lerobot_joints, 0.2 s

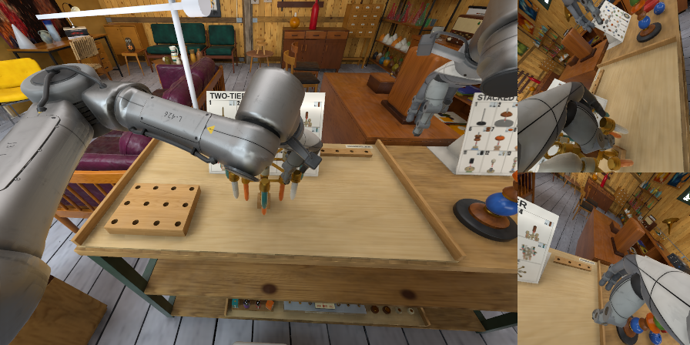R joints 120 91 -102 133 79 -80 90, 562 -341 1112, 0 0 -100, 91 -42 0, 46, tips 13 19 134, 25 82 135, 7 82 135, -11 44 71. L joints 92 39 -71 135 61 -82 71, 484 -71 1014, 10 10 -99, -71 71 0, 24, tips 14 -23 134, 16 -79 135, 6 -46 79, -11 -44 71. Torso joints 627. Base. Camera 139 2 1332, 74 3 -67, 4 -100 0
{"right_j1.pos": 119.7, "right_j2.pos": 90.8, "right_j3.pos": -101.8, "right_j4.pos": 132.5, "right_j5.pos": 78.8, "right_j6.pos": -79.8, "right_j7.pos": 90.2, "right_grip.pos": 45, "right_thumb_x.pos": 13.4, "right_thumb_y.pos": 19.4, "right_thumb_z.pos": 134.3, "right_index_x.pos": 25.4, "right_index_y.pos": 82.1, "right_index_z.pos": 135.2, "right_middle_x.pos": 6.9, "right_middle_y.pos": 81.8, "right_middle_z.pos": 135.0, "right_ring_x.pos": -10.9, "right_ring_y.pos": 43.7, "right_ring_z.pos": 71.0, "left_j1.pos": 91.9, "left_j2.pos": 38.8, "left_j3.pos": -70.6, "left_j4.pos": 134.9, "left_j5.pos": 60.8, "left_j6.pos": -81.9, "left_j7.pos": 70.8, "left_grip.pos": 23, "left_thumb_x.pos": 14.0, "left_thumb_y.pos": -22.6, "left_thumb_z.pos": 134.3, "left_index_x.pos": 16.3, "left_index_y.pos": -78.9, "left_index_z.pos": 135.2, "left_middle_x.pos": 6.4, "left_middle_y.pos": -46.4, "left_middle_z.pos": 79.5, "left_ring_x.pos": -10.7, "left_ring_y.pos": -43.5, "left_ring_z.pos": 70.8, "t1.pos": 627.2, "forward.pos": 0.0, "left.pos": 0.0, "turn_left.pos": 0.0}

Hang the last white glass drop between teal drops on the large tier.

{"right_j1.pos": 119.7, "right_j2.pos": 90.9, "right_j3.pos": -101.9, "right_j4.pos": 132.6, "right_j5.pos": 78.7, "right_j6.pos": -79.8, "right_j7.pos": 90.3, "right_grip.pos": 45, "right_thumb_x.pos": 13.9, "right_thumb_y.pos": 18.9, "right_thumb_z.pos": 134.6, "right_index_x.pos": 25.4, "right_index_y.pos": 82.2, "right_index_z.pos": 135.2, "right_middle_x.pos": 6.9, "right_middle_y.pos": 81.8, "right_middle_z.pos": 135.1, "right_ring_x.pos": -10.9, "right_ring_y.pos": 43.3, "right_ring_z.pos": 70.4, "left_j1.pos": 96.1, "left_j2.pos": 40.6, "left_j3.pos": -67.5, "left_j4.pos": 133.7, "left_j5.pos": 67.2, "left_j6.pos": -81.6, "left_j7.pos": 69.4, "left_grip.pos": 23, "left_thumb_x.pos": 14.1, "left_thumb_y.pos": -22.6, "left_thumb_z.pos": 134.4, "left_index_x.pos": 17.0, "left_index_y.pos": -78.2, "left_index_z.pos": 135.2, "left_middle_x.pos": 6.3, "left_middle_y.pos": -46.6, "left_middle_z.pos": 79.8, "left_ring_x.pos": -10.9, "left_ring_y.pos": -43.3, "left_ring_z.pos": 70.9, "t1.pos": 628.0, "forward.pos": 0.0, "left.pos": 0.1, "turn_left.pos": 0.0}
